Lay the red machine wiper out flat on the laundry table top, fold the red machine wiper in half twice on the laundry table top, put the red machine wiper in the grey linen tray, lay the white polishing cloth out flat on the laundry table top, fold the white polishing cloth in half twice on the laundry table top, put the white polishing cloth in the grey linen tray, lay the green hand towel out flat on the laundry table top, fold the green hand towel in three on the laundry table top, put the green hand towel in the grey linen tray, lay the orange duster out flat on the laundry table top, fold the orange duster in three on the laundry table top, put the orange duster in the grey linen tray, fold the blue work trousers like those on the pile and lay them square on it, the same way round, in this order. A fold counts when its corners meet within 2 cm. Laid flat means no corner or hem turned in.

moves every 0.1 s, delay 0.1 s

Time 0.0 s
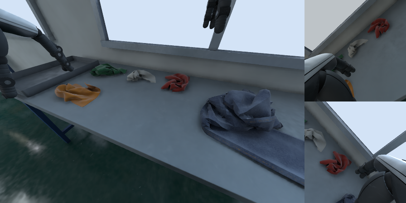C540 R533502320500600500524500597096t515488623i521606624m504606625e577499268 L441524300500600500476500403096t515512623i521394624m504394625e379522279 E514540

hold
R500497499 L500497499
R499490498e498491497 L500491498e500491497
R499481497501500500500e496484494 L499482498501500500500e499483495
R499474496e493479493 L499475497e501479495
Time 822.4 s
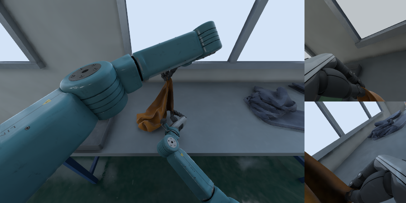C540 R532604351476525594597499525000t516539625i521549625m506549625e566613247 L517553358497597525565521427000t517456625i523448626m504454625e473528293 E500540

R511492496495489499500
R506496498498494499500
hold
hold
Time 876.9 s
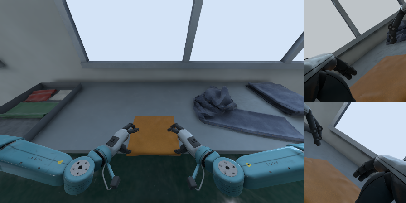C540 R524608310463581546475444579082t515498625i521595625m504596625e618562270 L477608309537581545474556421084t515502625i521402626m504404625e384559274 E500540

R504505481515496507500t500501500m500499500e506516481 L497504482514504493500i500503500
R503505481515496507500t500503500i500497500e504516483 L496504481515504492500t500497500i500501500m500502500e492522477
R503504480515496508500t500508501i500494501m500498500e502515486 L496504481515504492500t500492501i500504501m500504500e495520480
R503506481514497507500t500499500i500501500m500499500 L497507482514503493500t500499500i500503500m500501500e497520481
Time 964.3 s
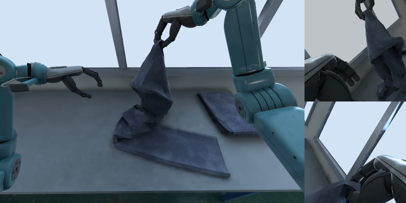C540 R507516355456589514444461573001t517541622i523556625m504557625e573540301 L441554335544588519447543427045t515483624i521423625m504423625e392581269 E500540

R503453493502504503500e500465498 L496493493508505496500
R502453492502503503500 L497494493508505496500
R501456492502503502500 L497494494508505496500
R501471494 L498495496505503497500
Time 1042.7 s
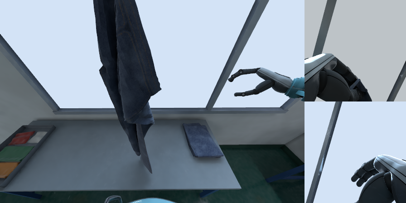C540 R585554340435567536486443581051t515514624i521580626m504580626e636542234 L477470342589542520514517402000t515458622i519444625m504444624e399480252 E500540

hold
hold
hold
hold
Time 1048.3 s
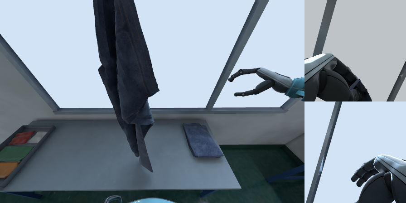C540 R585554340435567536486443581051t515514624i521580626m504580626e636542234 L477470342589542520514517402000t515458622i519444625m504444624e399480252 E500540

hold
hold
hold
hold
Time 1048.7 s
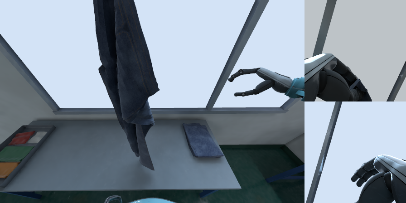C540 R585554340435567536486443581051t515514624i521580626m504580626e636542234 L477470342589542520514517402000t515458622i519444625m504444624e399480252 E500540

hold
hold
hold
hold
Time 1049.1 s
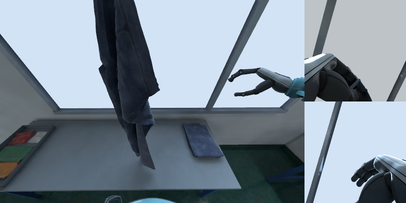C540 R585554340435567536486443581051t515514624i521580626m504580626e636542234 L477470342589542520514517402000t515458622i519444625m504444624e399480252 E500540

hold
hold
hold
hold
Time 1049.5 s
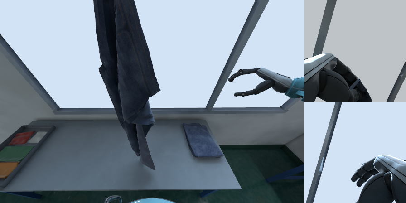C540 R585554340435567536486443581051t515514624i521580626m504580626e636542234 L477470342589542520514517402000t515458622i519444625m504444624e399480252 E500540

hold
hold
hold
hold
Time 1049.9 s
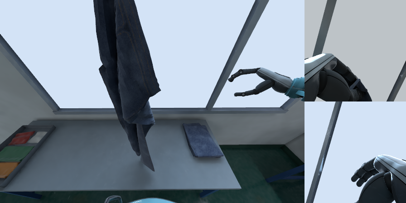C540 R585554340435567536486443581051t515514624i521580626m504580626e636542234 L477470342589542520514517402000t515458622i519444625m504444624e399480252 E500540

hold
hold
hold
hold
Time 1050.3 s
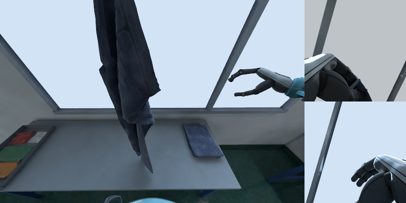C540 R585554340435567536486443581051t515514624i521580626m504580626e636542234 L477470342589542520514517402000t515458622i519444625m504444624e399480252 E500540

hold
hold
hold
hold
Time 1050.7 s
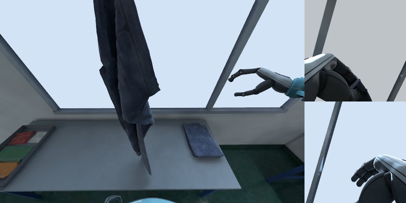C540 R585554340435567536486443581051t515514624i521580626m504580626e636542234 L477470342589542520514517402000t515458622i519444625m504444624e399480252 E500540

hold
hold
hold
hold
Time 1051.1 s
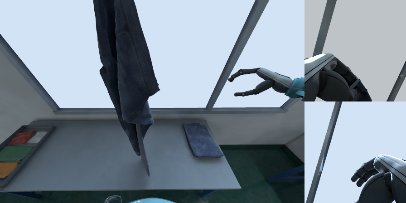C540 R585554340435567536486443581051t515514624i521580626m504580626e636542234 L477470342589542520514517402000t515458622i519444625m504444624e399480252 E500540

hold
hold
hold
hold
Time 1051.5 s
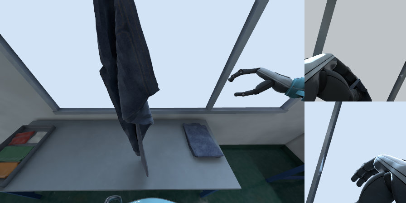C540 R585554340435567536486443581051t515514624i521580626m504580626e636542234 L477470342589542520514517402000t515458622i519444625m504444624e399480252 E500540

hold
hold
hold
hold
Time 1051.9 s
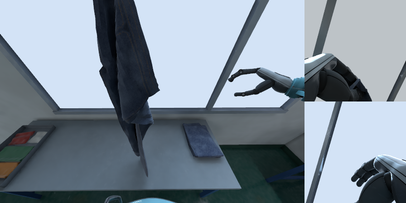C540 R585554340435567536486443581051t515514624i521580626m504580626e636542234 L477470342589542520514517402000t515458622i519444625m504444624e399480252 E500540

hold
hold
hold
hold
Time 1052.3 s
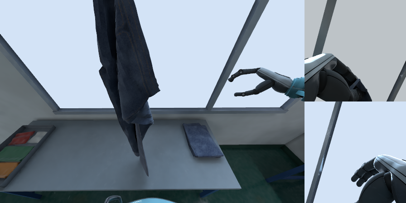C540 R585554340435567536486443581051t515514624i521580626m504580626e636542234 L477470342589542520514517402000t515458622i519444625m504444624e399480252 E500540

hold
hold
hold
hold
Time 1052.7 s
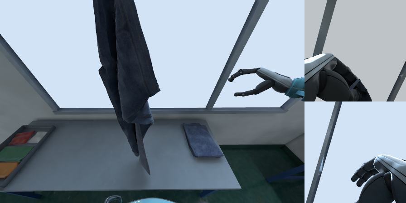C540 R585554340435567536486443581051t515514624i521580626m504580626e636542234 L477470342589542520514517402000t515458622i519444625m504444624e399480252 E500540

hold
hold
hold
hold
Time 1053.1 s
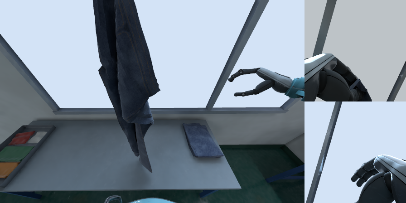C540 R585554340435567536486443581051t515514624i521580626m504580626e636542234 L477470342589542520514517402000t515458622i519444625m504444624e399480252 E500540

hold
hold
hold
hold
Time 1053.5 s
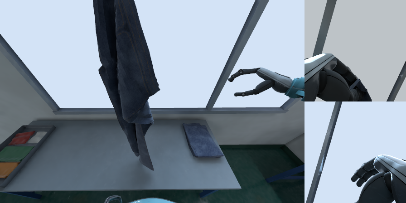C540 R585554340435567536486443581051t515514624i521580626m504580626e636542234 L477470342589542520514517402000t515458622i519444625m504444624e399480252 E500540

hold
hold
hold
hold
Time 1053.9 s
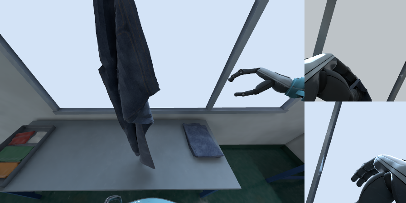C540 R585554340435567536486443581051t515514624i521580626m504580626e636542234 L477470342589542520514517402000t515458622i519444625m504444624e399480252 E500540

hold
hold
hold
hold
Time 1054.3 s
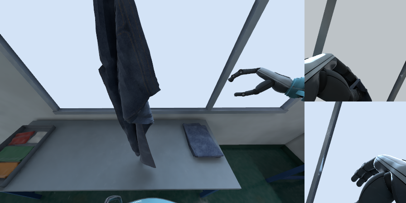C540 R585554340435567536486443581051t515514624i521580626m504580626e636542234 L477470342589542520514517402000t515458622i519444625m504444624e399480252 E500540

hold
R491500500496497505500t500499500i500501500m500501500
R481499501491495510500t500498500i500502500m500502500
R476500502489494512500
R476500502488494513500
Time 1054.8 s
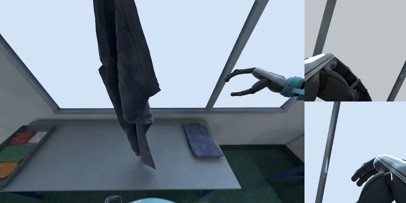C540 R580554340428564527487449585054t515513624i521581626m504581626e635541237 L477470342589542520514517403000t515458622i519444625m504444624e399480252 E500540

R477500501488494513500
R477500500489495512500t500499500i500501500m500501500
R478500499490495511500
R480501499491495510500
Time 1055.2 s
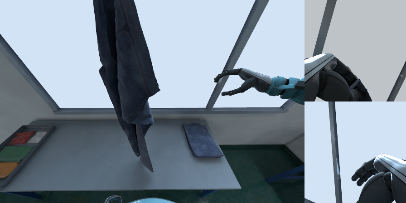C540 R568554340415551509487463592056t515512624i521582626m504582626e634538246 L477470342589542520514517403000t515458622i519444625m504444624e399480252 E500540

R480502499491495510500t500499500i500501500m500501500
R478502499490495512500
R476502500489495513500t500499500i500501500m500501500
R476502500488495512500t500499500
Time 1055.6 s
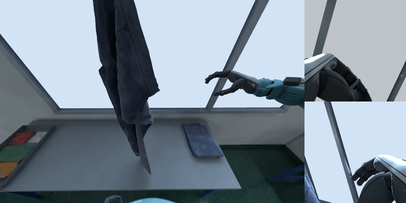C540 R559554339407537496485474596057t515511624i521583626m504583626e633544252 L477470342589542520514517402000t515458622i519444625m504444624e399480252 E500540

R475501499488495512500t500498500i500501500m500501500
R474501500489494513500i500501500
R474502500489494513500i500502500m500502500
R475502500489494512500i500501500
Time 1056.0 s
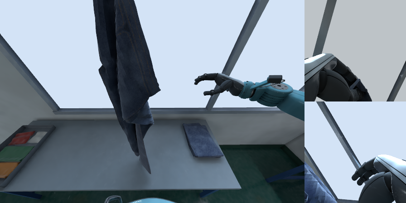C540 R549554339403520484481486597060t515509624i521584626m504584626e631549257 L477470342589542520514517403000t515458622i519444625m504444624e399480252 E500540

R474501500489495512500t500499500i500501500
R473501500488495512500
R478501499490495510500
R489500499495497506500
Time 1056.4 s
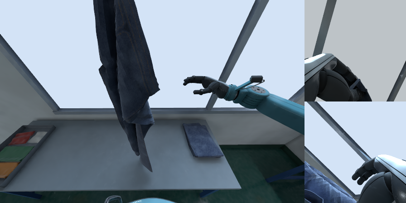C540 R538554339403500475475499597061t515509624i521585626m504585626e626557264 L477470342589542520514517402000t515458622i519444625m504444624e399480252 E500540

hold
hold
hold
R500500500
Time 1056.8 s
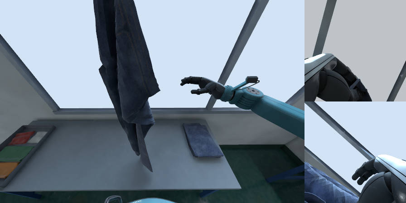C540 R537553339404496473473500596062t515509624i521585626m504585626e625560265 L477470342589542520514517402000t515458622i519444625m504444624e399480252 E500540

hold
hold
hold
hold
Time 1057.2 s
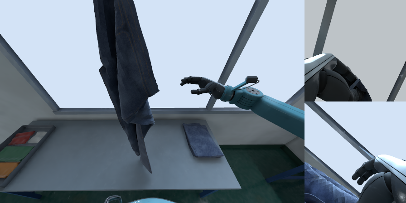C540 R537553339404496473473500596062t515509624i521585626m504585626e625560265 L477470342589542520514517402000t515458622i519444625m504444624e399480252 E500540

hold
hold
hold
hold
